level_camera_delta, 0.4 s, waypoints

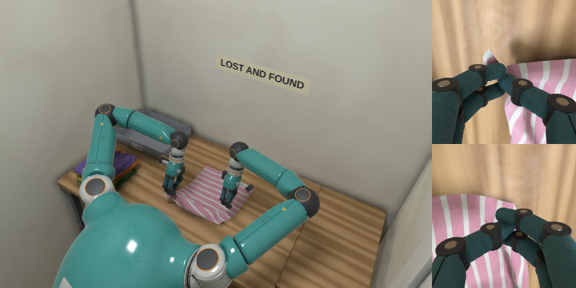R 83 990 859, -12 97 -19, -54 -23 -81, 0, tips 0 2 141, 12 0 143, -12 -4 142. L -137 1007 939, -12 98 -18, 54 22 81, 0, tips 0 3 142, 12 -6 144, -12 -5 144. Base. Camera 1885, 2 63 78, 100 -4 0

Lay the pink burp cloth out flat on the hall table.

R512497521506500496515t500478505i500519503m500522504 L493535492510500493512t500517503i500487502m500486502 B500500500
